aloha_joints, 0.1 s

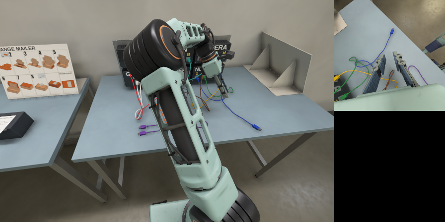R joints -32 43 -65 86 4 72 88, 485 -224 160, -25 -52 -82, -91 42 0, 28. Torso joints 270. Base. Head -8 45. Camera 0 124 559, 70 -10 -71, -14 -99 0
[-0.562, 0.752, -1.139, 1.507, 0.061, 1.260, 1.543, 0.20, 0.270, 0.000, 0.000, 0.000, -0.139, 0.787]

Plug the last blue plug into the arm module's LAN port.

[-0.390, 0.831, -1.136, 1.447, 0.126, 1.324, 1.612, 0.20, 0.270, 0.000, 0.000, 0.000, -0.140, 0.789]
